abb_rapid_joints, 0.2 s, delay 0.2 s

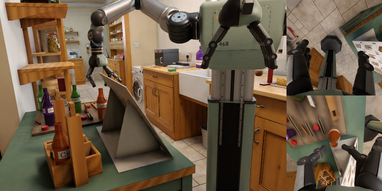R joints 48 140 -74 118 -62 20 -42, 122 -636 1049, 1 0 -100, -51 86 0, 40, tips 0 -30 145, 23 103 129, 0 28 146, -23 102 130. L joints 128 3 -105 90 -77 38 -94, 484 -41 1176, 0 0 -100, 0 -100 0, 126, tips 0 76 145, 23 -74 147, 0 -74 147, -23 -74 147. Torso joints 780. Base. Camera 1054 -96 1227, -92 -31 -23, -31 95 -5
T_ROB_R: MoveAbsJ [48.0,139.6,-73.9,118.2,-62.3,20.5,-42.4], vmax, fine, tool0;
T_ROB_R: g_MoveTo 40.1;
T_ROB_R: Set_thumb [0.0,-30.2,144.6];
T_ROB_R: Set_index [23.0,102.8,129.1];
T_ROB_R: Set_middle [0.0,27.7,146.2];
T_ROB_R: Set_ring [-23.0,102.2,129.6];
T_ROB_L: MoveAbsJ [127.6,3.4,-105.4,90.0,-77.2,37.6,-94.3], vmax, fine, tool0;
T_ROB_L: g_MoveTo 126.1;
T_ROB_L: Set_thumb [0.0,75.7,144.9];
T_ROB_L: Set_index [23.0,-74.1,146.5];
T_ROB_L: Set_middle [0.0,-74.1,146.5];
T_ROB_L: Set_ring [-23.0,-74.1,146.5];
Set_torso [780.2];
Set_base [0.0,0.0,0.0];

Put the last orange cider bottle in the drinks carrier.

T_ROB_R: MoveAbsJ [49.0,137.6,-78.0,118.4,-59.7,17.2,-42.0], vmax, fine, tool0;
T_ROB_R: g_MoveTo 27.6;
T_ROB_R: Set_thumb [0.0,-23.5,144.5];
T_ROB_R: Set_index [23.0,103.7,128.3];
T_ROB_R: Set_middle [0.0,20.9,146.2];
T_ROB_R: Set_ring [-23.0,102.6,129.4];
